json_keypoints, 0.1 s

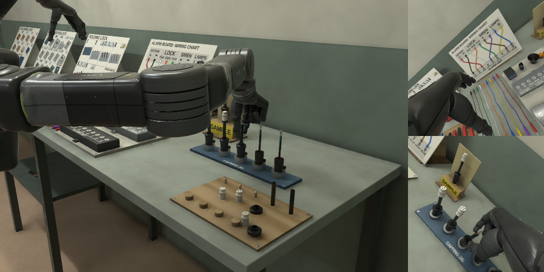R 586 -313 894, 2 10 -99, 96 29 5, 13, tips 15 28 124, 16 66 126, 7 45 71, -10 40 64, -21 39 58. L 439 361 1104, 0 0 -100, -100 0 0, 96, tips 15 12 123, 21 -106 124, 4 -106 125, -13 -107 122, -28 -104 102. Base. Camera -113 -926 1197, 64 70 -32, 74 -68 0
{"right": {"points": [583.8, -324.9, 1013.8, 570.5, -317.5, 893.7, 601.8, -308.0, 895.3], "thumb": [15.0, 27.7, 124.3], "index": [15.6, 66.2, 125.5], "middle": [6.7, 44.8, 71.3], "ring": [-9.9, 39.7, 64.0], "little": [-21.2, 39.2, 58.5]}, "left": {"points": [438.9, 361.1, 1224.1, 380.7, 361.2, 1104.2, 496.7, 361.2, 1104.0], "thumb": [15.0, 12.0, 123.1], "index": [21.1, -105.7, 124.2], "middle": [4.0, -106.2, 125.3], "ring": [-12.6, -106.9, 121.5], "little": [-28.1, -104.4, 102.2]}, "base": [0.0, 0.0, 0.000]}

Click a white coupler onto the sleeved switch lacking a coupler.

{"right": {"points": [583.9, -324.9, 1013.9, 570.4, -317.5, 893.8, 602.1, -307.9, 895.4], "thumb": [15.0, 27.2, 124.1], "index": [15.5, 66.3, 125.4], "middle": [6.4, 43.6, 74.2], "ring": [-9.9, 39.8, 66.2], "little": [-21.3, 39.3, 59.4]}, "left": {"points": [439.0, 361.1, 1224.1, 380.8, 361.2, 1104.2, 496.8, 361.2, 1103.9]}, "base": [0.0, 0.1, 0.000]}
